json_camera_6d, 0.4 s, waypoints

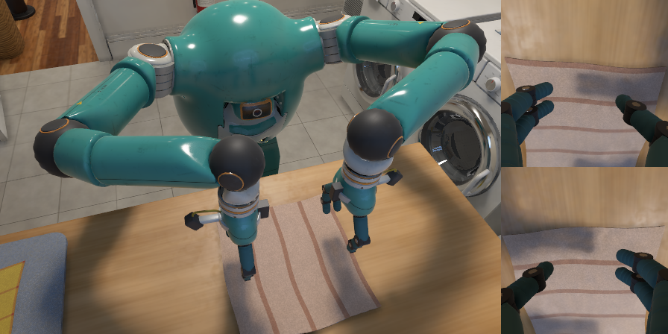R -17 150 617, 0 67 75, -23 -73 65, 71, tips 0 -45 146, 12 44 147, -12 44 147. L 173 110 649, 1 66 75, 26 73 -64, 71, tips 0 45 146, 12 -43 147, -12 -43 147. Camera 647, 0 -64 -77
{"right": {"position": [-0.017, 0.150, 0.617], "rotation": [-0.972, 0.175, -0.155, -0.234, -0.726, 0.647], "gripper": 0.071, "thumb": [0.000, -0.045, 0.146], "index": [0.012, 0.044, 0.147], "middle": [-0.012, 0.044, 0.147]}, "left": {"position": [0.173, 0.110, 0.649], "rotation": [0.967, -0.200, 0.160, 0.256, 0.725, -0.639], "gripper": 0.071, "thumb": [0.000, 0.045, 0.146], "index": [0.012, -0.043, 0.147], "middle": [-0.012, -0.043, 0.147]}}

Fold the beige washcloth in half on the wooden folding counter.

{"right": {"position": [-0.014, 0.189, 0.656], "rotation": [-0.971, 0.178, -0.161, -0.240, -0.753, 0.613], "gripper": 0.072, "thumb": [0.000, -0.044, 0.146], "index": [0.012, 0.044, 0.147], "middle": [-0.012, 0.044, 0.147]}, "left": {"position": [0.173, 0.147, 0.686], "rotation": [0.965, -0.202, 0.166, 0.262, 0.751, -0.606], "gripper": 0.072, "thumb": [0.000, 0.044, 0.146], "index": [0.012, -0.044, 0.147], "middle": [-0.012, -0.044, 0.147]}}
